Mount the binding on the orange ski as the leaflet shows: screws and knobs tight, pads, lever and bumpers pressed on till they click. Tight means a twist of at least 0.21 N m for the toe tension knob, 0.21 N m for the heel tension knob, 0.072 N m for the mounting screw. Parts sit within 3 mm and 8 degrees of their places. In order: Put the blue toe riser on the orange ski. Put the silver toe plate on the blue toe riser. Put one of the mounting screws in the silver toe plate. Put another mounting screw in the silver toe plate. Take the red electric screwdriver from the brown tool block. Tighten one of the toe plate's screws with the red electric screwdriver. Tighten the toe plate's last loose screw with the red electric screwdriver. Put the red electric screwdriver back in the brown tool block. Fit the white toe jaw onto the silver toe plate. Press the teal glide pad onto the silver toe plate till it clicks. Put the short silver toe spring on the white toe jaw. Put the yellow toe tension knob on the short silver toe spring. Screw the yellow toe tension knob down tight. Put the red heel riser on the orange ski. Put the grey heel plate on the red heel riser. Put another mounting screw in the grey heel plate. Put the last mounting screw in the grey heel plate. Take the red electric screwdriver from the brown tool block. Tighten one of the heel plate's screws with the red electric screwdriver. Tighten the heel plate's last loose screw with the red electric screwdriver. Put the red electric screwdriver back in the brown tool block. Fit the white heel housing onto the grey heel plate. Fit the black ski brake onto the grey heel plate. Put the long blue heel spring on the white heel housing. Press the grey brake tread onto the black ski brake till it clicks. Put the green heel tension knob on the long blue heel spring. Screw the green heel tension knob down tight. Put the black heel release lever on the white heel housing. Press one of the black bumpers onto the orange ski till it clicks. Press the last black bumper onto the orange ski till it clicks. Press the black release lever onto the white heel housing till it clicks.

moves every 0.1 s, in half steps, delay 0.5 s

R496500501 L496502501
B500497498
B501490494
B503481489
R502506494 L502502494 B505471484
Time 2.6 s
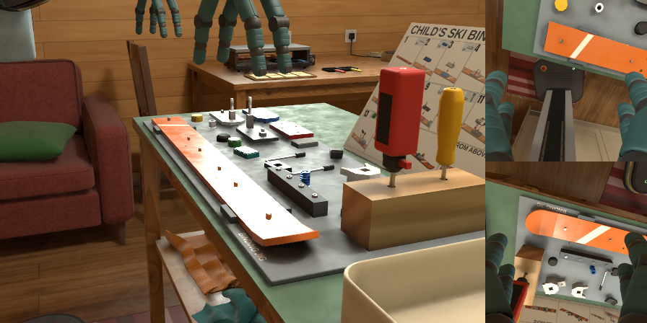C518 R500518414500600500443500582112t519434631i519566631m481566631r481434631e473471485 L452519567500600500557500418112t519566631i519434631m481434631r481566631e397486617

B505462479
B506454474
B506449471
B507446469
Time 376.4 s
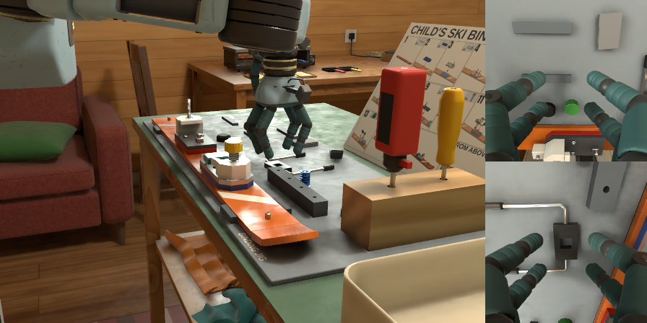C518 R518568483500600500411500454044t519470631i519530631m481530631r481470631e503502414 L516553535500600500534500406039t519528631i519472631m481472631r481528631e445494575

Rt500506500i500494500m500494500r500506500
Rt500512500i500488500m500488500r500512500
R499502502t500512500i500488500m500488500r500512500
Rt500503499i500495499m500495499r500506499
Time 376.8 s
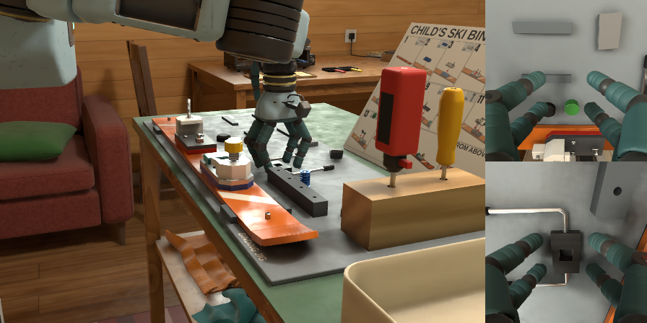C518 R518574483500600500411500454044t519470631i519530631m481530631r481470631e503506414 L516553535500600500534500406039t519528631i519472631m481472631r481528631e445494575

Rt500512495i500480492m500480492r500520492
Rt500523488i500464480m500464480r500535480
Rt500530484i500457471m500456471r500543471
Ri500458472r500542472
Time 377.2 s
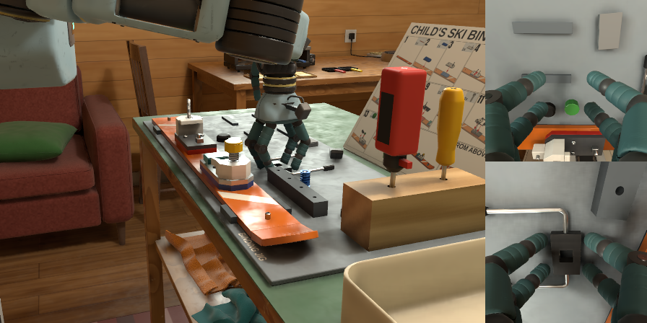C518 R518574483500600500411500454030t519477631i519523631m481523631r481477631e503506414 L516553535500600500534500406039t519528631i519472631m481472631r481528631e445494575

R497502503t500528486
Rt500527486r500541473
hold
hold
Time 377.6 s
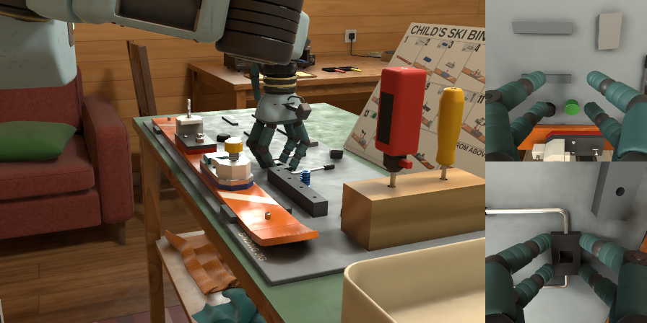C518 R518574483500600500411500454024t519480630i519520630m481520631r481481630e503506414 L516553535500600500534500406039t519528631i519472631m481472631r481528631e445494575

R499484502 L515514492500498500500t500503500i500497500m500497500r500503500
R498464501 L537526480500494500500
R494428505500496500500 L568542462500492500500i500497500m500497500
R487404509499486502500 L588552452500488500500
R459398525500456500500 L584550450501488498500
R424408544498422499500 L565542459501490498500
R394424560498390499500 L537526474
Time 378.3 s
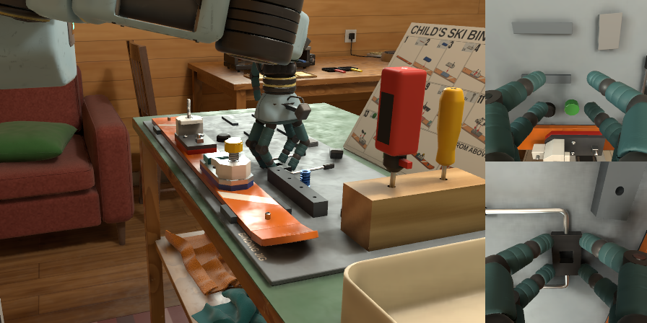C518 R517574483500600500411500454023t519481629i519520630m481520631r481481630e503506414 L517553535500600500534500406040t519528631i519472631m481472631r481528631e446495575

R378436570498372499500 L516514488
R371444574498364501500
R371452574499364502500
R379466568499370502500
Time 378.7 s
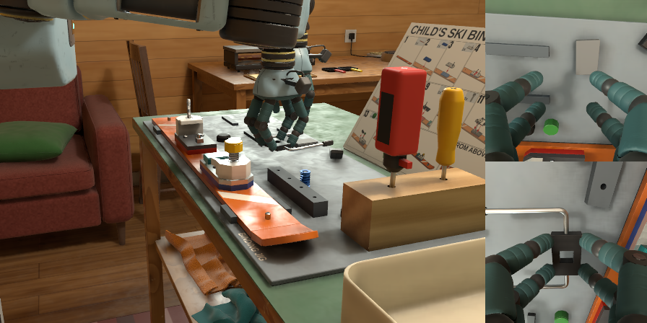C518 R516561484500600501415501448023t519481629i519520630m481520631r481481630e504500414 L529560528498600500539500408045t519531631i519470631m481470631r481531631e456498561

R392488561499384502500 L494502500
R420526543500416500500
R452560527500450500500
R477578514502476501500 L493502502
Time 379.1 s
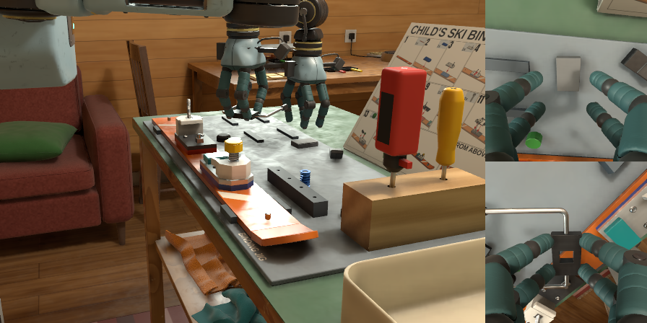C518 R499550494501600500461500408023t519481629i519520630m481520631r481481630e504496424 L534563525499600500542500409045t519531631i519469631m481469631r481531631e459500553

R491578508
R497556503
R497532503
hold
